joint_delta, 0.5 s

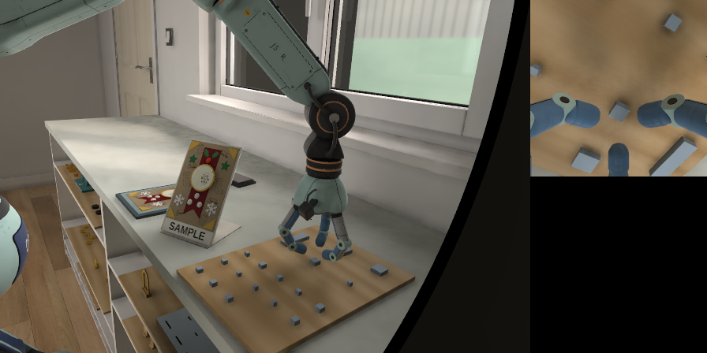R joints 29 50 79 6 43 -126, 493 -296 34, 0 0 -100, -5 100 0, 35, tips 0 -25 133, 22 13 133, -22 13 132. Torso joints 258. Base. Camera 60 -740 373, 55 78 -31, 83 -56 4

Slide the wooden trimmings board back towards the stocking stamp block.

R499524496502480498500t500500500i500500500m500500500 B500500500
